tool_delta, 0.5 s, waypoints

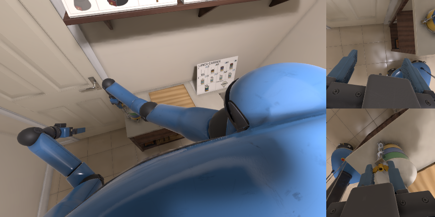R -315 725 448, 0 100 0, 15 0 99, 32. L -536 657 226, -1 90 43, 100 0 2, 94. Base. Camera 935, 0 87 50, 100 0 0

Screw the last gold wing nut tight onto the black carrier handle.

R499500505500500500468 B500500500
